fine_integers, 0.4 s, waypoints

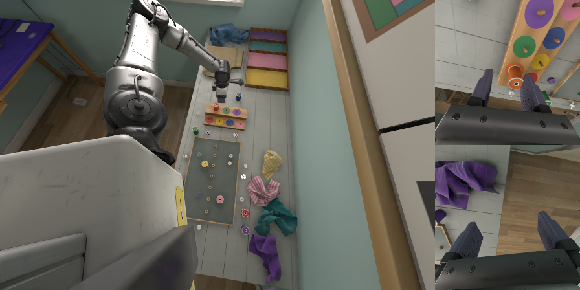R 292 -321 148, 0 0 -100, 0 -100 0, 94. L 303 598 133, 0 0 -100, -26 -97 0, 48. Head 79 69. Camera 171 55 815, 7 35 -93, 98 -20 0
29224,-32133,14834,-31411,-1,3,9400,30331,59800,13316,-31139,4057,-61,4839,13715,12005

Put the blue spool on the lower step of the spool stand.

29277,-32163,14846,-31413,-9,-3,9400,40947,64661,11014,-31147,4054,-82,4839,13714,12005
